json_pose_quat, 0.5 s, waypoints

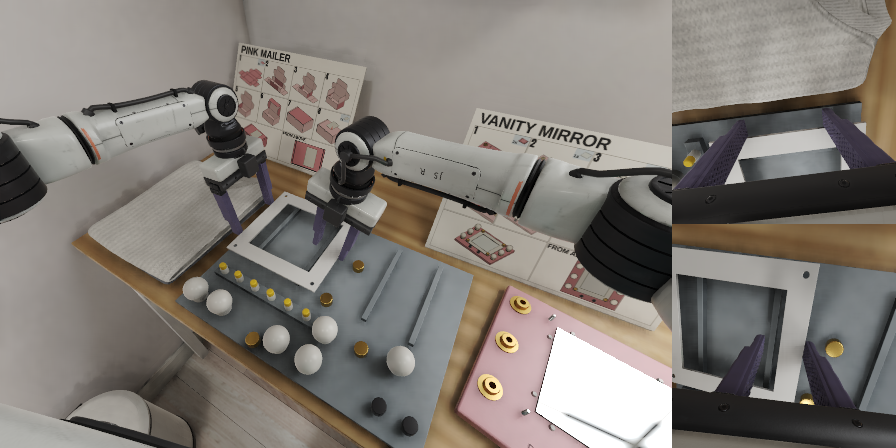R 514 118 50, 6 20 -98, -27 -94 -21, 52. L 569 317 44, -2 -7 -100, 96 -27 0, 100. Base. Camera 148 19 514, 67 16 -73, 23 -97 0
{"right": {"position": [0.514, 0.118, 0.050], "rotation": [0.106, -0.984, 0.140, -0.014], "gripper": 0.052}, "left": {"position": [0.569, 0.317, 0.044], "rotation": [0.021, 0.795, 0.605, -0.030], "gripper": 0.100}, "base": [0.000, 0.000, 0.000]}

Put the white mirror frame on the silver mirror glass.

{"right": {"position": [0.515, 0.126, 0.073], "rotation": [0.122, -0.982, 0.140, -0.017], "gripper": 0.050}, "left": {"position": [0.566, 0.306, 0.066], "rotation": [0.028, 0.798, 0.600, -0.041]}}
